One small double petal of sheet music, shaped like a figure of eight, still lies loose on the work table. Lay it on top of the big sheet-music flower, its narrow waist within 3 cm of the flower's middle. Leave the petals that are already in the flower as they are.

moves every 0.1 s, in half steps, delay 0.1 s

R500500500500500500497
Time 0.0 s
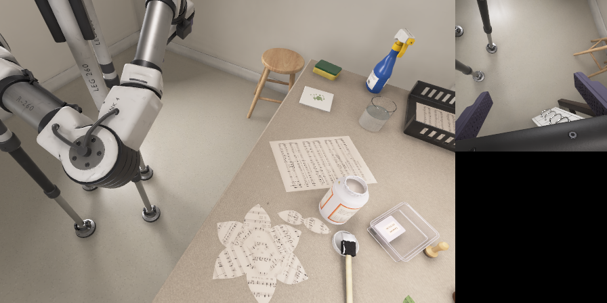C551 R469590418489585551558464573110e456583311

R505500493500504500500
R513500482502508502489
R528500459505516505500
R546502436507528507484
R556504420510534509500
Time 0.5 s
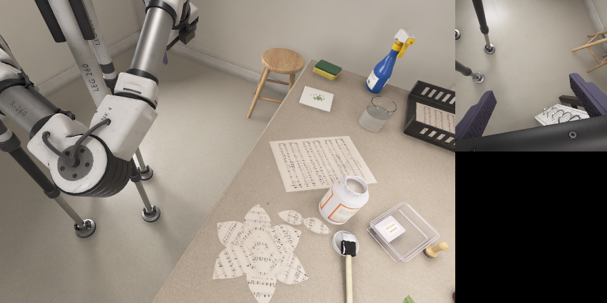C551 R473590412492584554565464567092e453584308

R559508415510536509492
R559510415510536509500e445534461
R559512417510536509492
R559514417510536509500
R559516415508536509492
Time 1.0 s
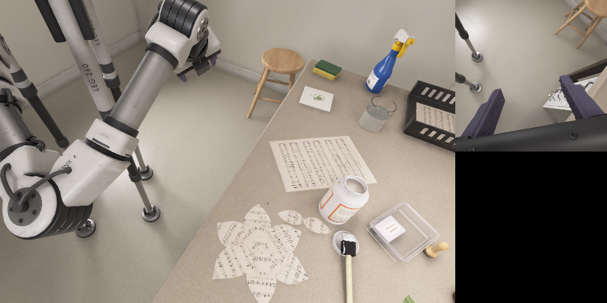C551 R490593388506578563587465535075e436594293

R559518415508536509500
R559520417510536509493
R557522417510536509500
R557524415508536509492e470522491
R557526415508534509500
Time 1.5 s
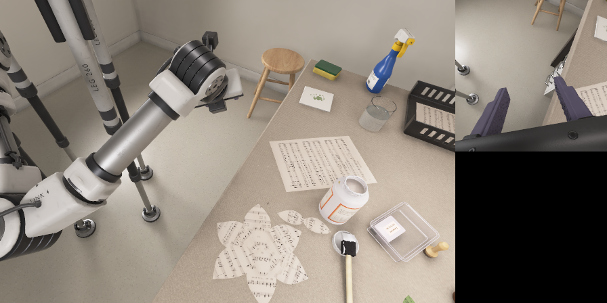C551 R506598366520573565596472502052e426599289

R557528417510534509492
R557530417509536507500
R557532417507538507492
R555534418508536509500
R555538418510536509494
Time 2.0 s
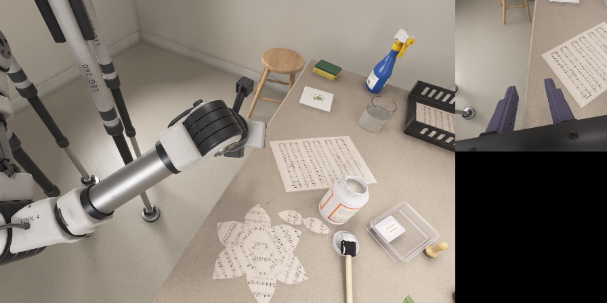C551 R521606344535570562593481469036e421602288

R556542420510536509500
R554544420508536509500
R552546422507536507500e501514508
R550550425507536507500e504516512
R549556427510536509500
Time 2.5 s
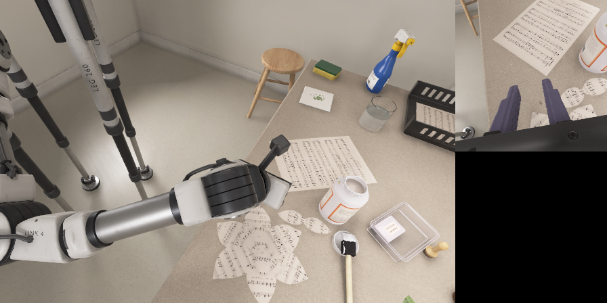C551 R536619323549569554579492439030e421605289

R547562429510536509500
R535556443507530505500
R523540466503522504500
R512522484500512502500
R505508495
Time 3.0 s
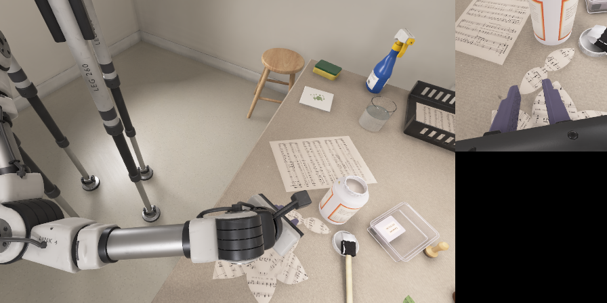C551 R544630310556568546564500423030e422608291

hold
hold
R514508514
R529518528
R532530533
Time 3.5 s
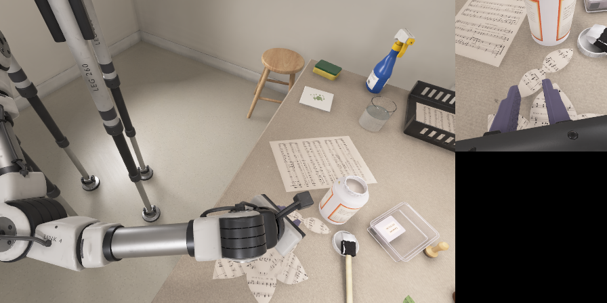C551 R546632312557569546563500422030e423608292

R523534527
R512528514
R505518505
R502512500
R500510500
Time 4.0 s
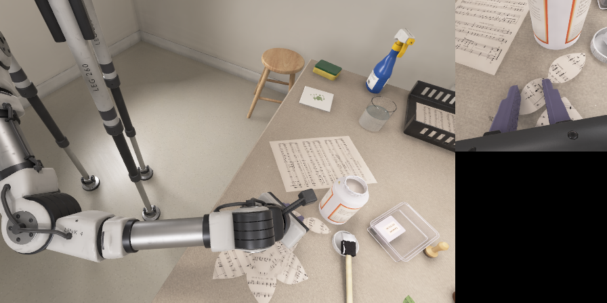C551 R550639316557569546563500422030e428610296

hold
hold
R500506500500500502490
R500504500500500502490
R500504500498500502490
hold
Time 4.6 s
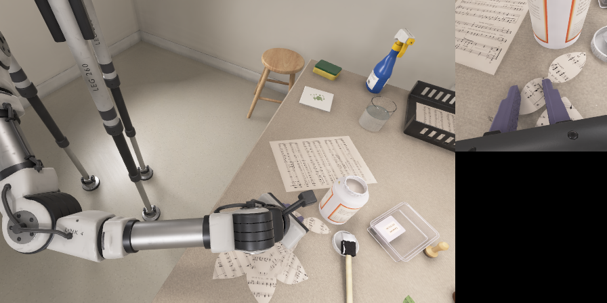C551 R550639316556568546563501422029e428609296

R500504500498500500490
R500504500498500502490
R500504500498500502490
R500504500498500502497
R500504500498500500495
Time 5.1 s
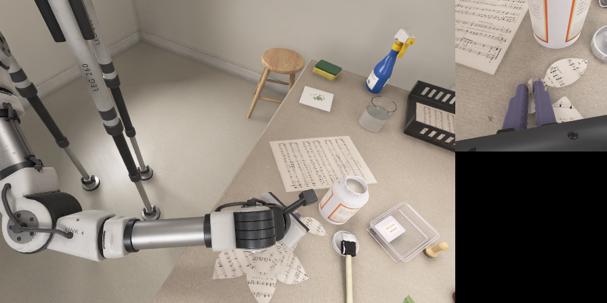C551 R550639316556569545563500422011e428609296

R500504500498500500495
hold
hold
hold
hold
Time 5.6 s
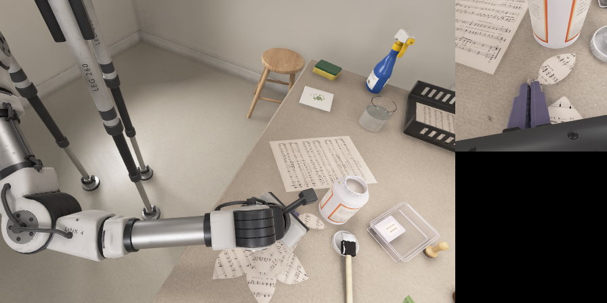C551 R550639316556570545563499422002e428609295

hold
hold
R500504500500500502495
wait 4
R498498502
R498492500
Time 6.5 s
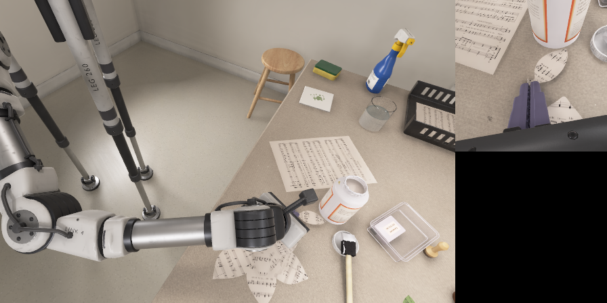C551 R550639316556570545563500422002e428609295

R498480500
R498470498
R493462495
R488460492
R487468492
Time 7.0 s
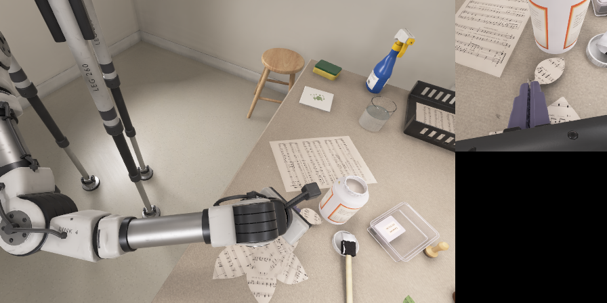C551 R549631316556570545563500422002e427606293

R487480494
R491490497
hold
hold
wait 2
R493498493500506500500
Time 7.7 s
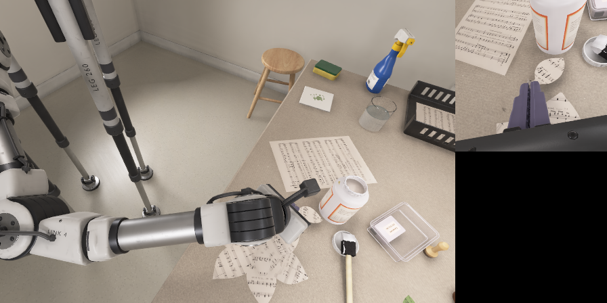C551 R547628315555570545563500422002e426605292

R484496487500512500500
R467492473500522500500e455522487
R453490463500530500500
R444490457500534500500
R444494457500536500500
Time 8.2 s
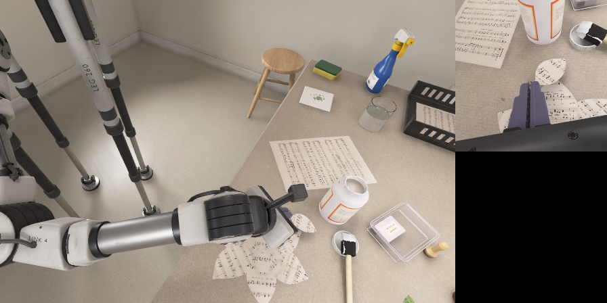C551 R539627308563570534547500412002e413610288

R444506457500536502500
R448520458500534502500
R460536468500530502500
R474544480500522500500
R486538490500512500500
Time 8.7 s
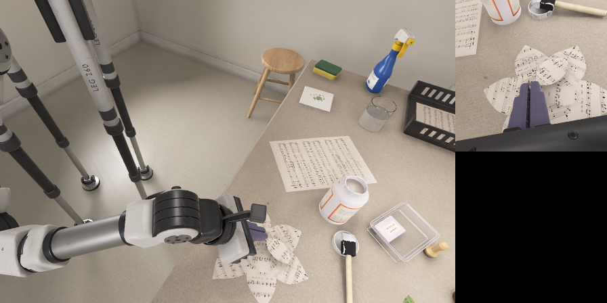C551 R526631298569571514519500402002e399618289

R495528495
R500520500
R500518500
hold
hold
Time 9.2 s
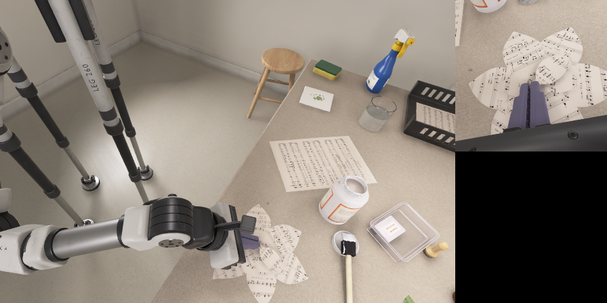C551 R525638297570571511516500401002e397620290

hold
R500502500500500500515
hold
hold
hold
hold
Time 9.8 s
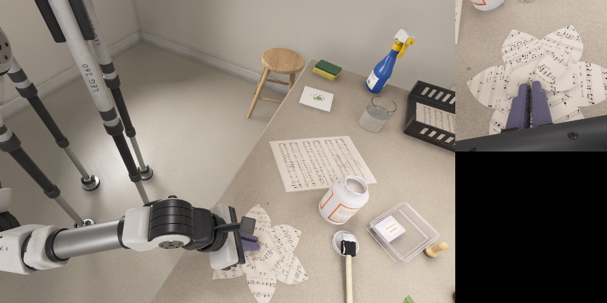C551 R525638297570571511516500401012e397621290

hold
R500494500500500500506
R500484500
R500466500500500500520
R498446498
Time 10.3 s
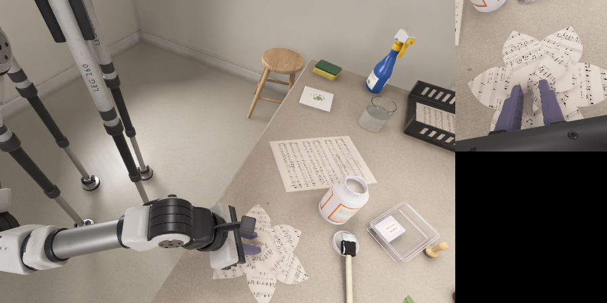C551 R525636297570571511516500401030e398619289

R491428497500500500532
R483416497
R479422497500502500523
R481442497
R488468498
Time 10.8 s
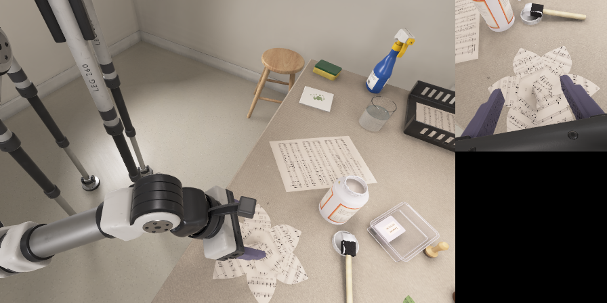C551 R522619296570571511515500401080e398612285

hold
R498498500
Re503504504
hold
hold
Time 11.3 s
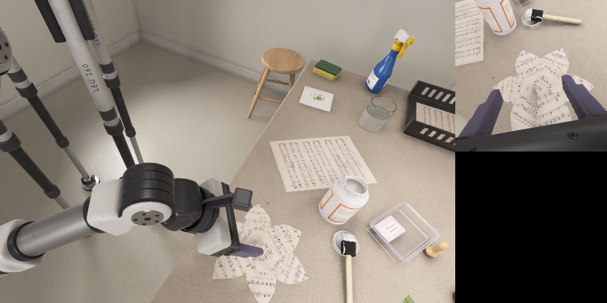C551 R520614296570571511515500401080e397610284

hold
R500500500
hold
hold
hold
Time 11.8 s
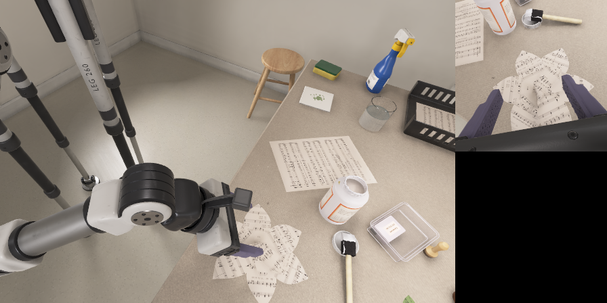C551 R520614296570571511515500401080e397610284

hold
hold
hold
hold
hold
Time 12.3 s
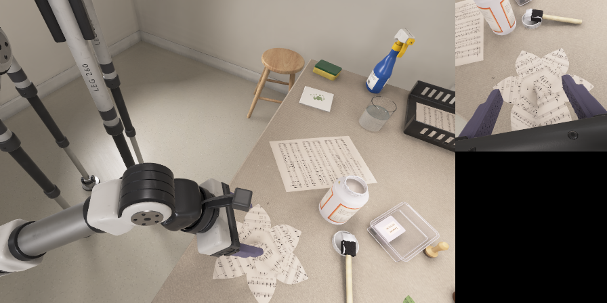C551 R520614296570571511515500401080e397610284

done
